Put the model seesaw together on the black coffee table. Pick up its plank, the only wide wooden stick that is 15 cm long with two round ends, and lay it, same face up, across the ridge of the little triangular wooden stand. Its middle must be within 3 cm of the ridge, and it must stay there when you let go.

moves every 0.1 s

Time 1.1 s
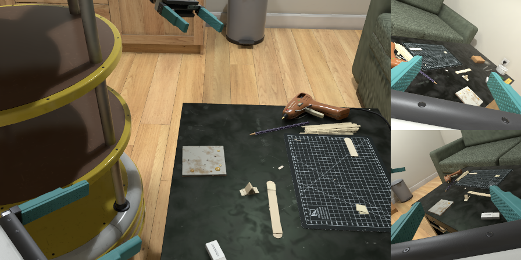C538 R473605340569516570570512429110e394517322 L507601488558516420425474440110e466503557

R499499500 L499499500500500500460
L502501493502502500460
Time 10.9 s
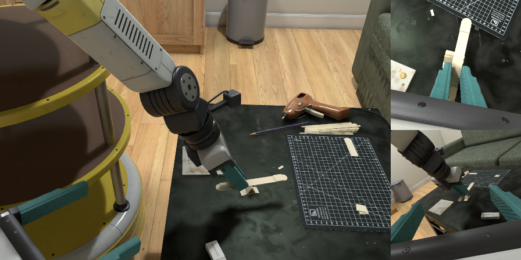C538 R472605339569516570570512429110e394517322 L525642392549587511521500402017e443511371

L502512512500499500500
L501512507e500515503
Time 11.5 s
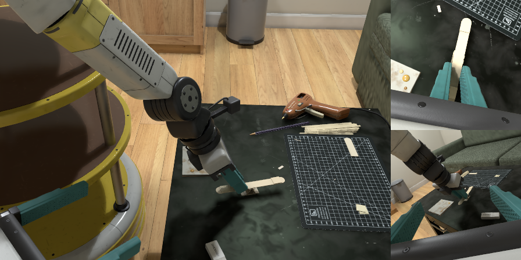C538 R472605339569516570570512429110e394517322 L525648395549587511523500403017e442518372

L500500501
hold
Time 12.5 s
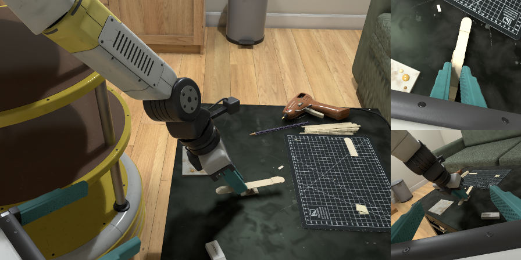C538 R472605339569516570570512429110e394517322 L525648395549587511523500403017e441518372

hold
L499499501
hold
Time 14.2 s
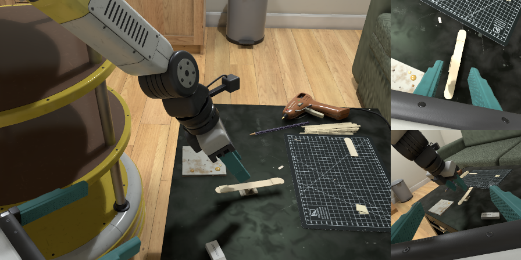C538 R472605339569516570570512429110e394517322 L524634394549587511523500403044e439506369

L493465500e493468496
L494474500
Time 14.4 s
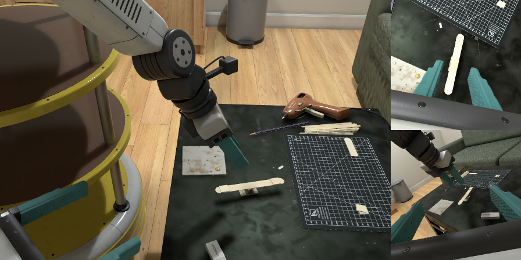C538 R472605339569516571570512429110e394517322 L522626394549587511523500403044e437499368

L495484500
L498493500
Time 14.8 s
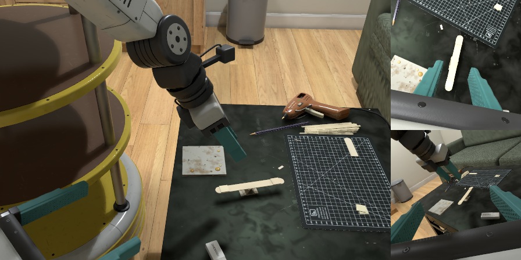C538 R472605339569516570570512429110e394517322 L521622394549587512523500403044e436494368

hold
hold
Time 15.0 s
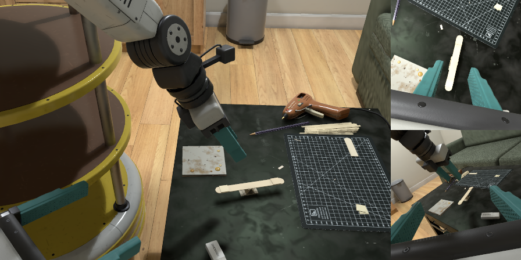C538 R472605339569516570570512429110e394517322 L521622394549587512523500403044e436494368

hold
hold
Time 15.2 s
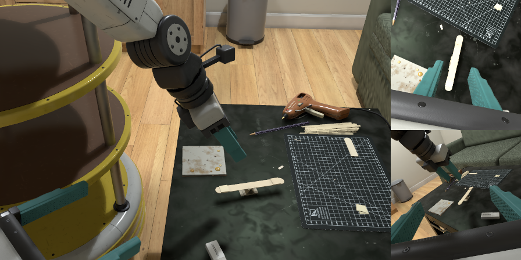C538 R472605339569516570570512429110e394517322 L521622394549587512523500403044e436494368

hold
hold
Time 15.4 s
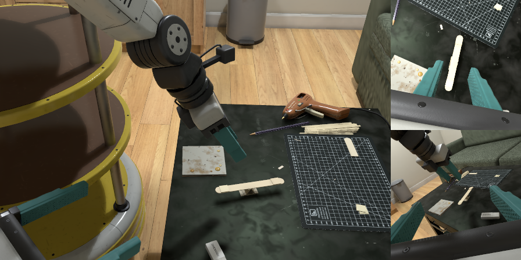C538 R472605339569516570570512429110e394517322 L521622394549587512523500403044e436494368

hold
hold
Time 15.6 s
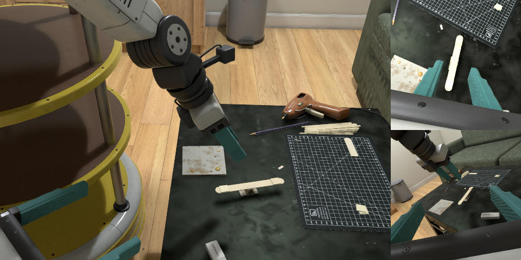C538 R472605339569516570570512429110e394517322 L521622394549587512523500403044e436494368

done
